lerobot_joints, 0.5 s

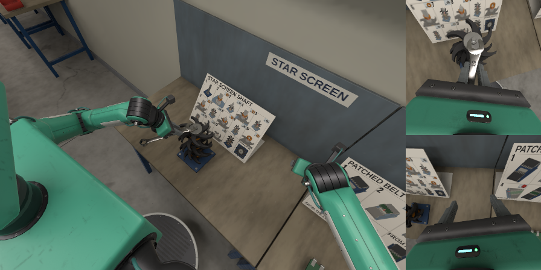R joints 69 77 -75 119 -120 60 43, 581 -397 331, 56 5 -83, 10 -100 1, 80. L joints 34 32 -47 135 -145 96 35, 474 83 289, 46 -30 -84, -54 -84 0, 21. Torso joints 778. Base. Camera 147 -255 956, 46 30 -83, 57 -82 2
{"right_j1.pos": 68.8, "right_j2.pos": 77.4, "right_j3.pos": -75.0, "right_j4.pos": 119.4, "right_j5.pos": -119.7, "right_j6.pos": 60.4, "right_j7.pos": 42.6, "right_grip.pos": 73, "left_j1.pos": 33.7, "left_j2.pos": 32.0, "left_j3.pos": -47.4, "left_j4.pos": 134.7, "left_j5.pos": -145.2, "left_j6.pos": 95.6, "left_j7.pos": 35.0, "left_grip.pos": 19, "t1.pos": 778.0, "forward.pos": 0.0, "left.pos": 0.0, "turn_left.pos": 0.0}

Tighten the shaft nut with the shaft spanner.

{"right_j1.pos": 68.7, "right_j2.pos": 77.4, "right_j3.pos": -74.9, "right_j4.pos": 119.3, "right_j5.pos": -119.7, "right_j6.pos": 60.4, "right_j7.pos": 42.5, "right_grip.pos": 73, "left_j1.pos": 33.4, "left_j2.pos": 32.1, "left_j3.pos": -47.6, "left_j4.pos": 134.6, "left_j5.pos": -145.5, "left_j6.pos": 95.2, "left_j7.pos": 34.9, "left_grip.pos": 0, "t1.pos": 778.1, "forward.pos": -0.2, "left.pos": 0.0, "turn_left.pos": 0.0}
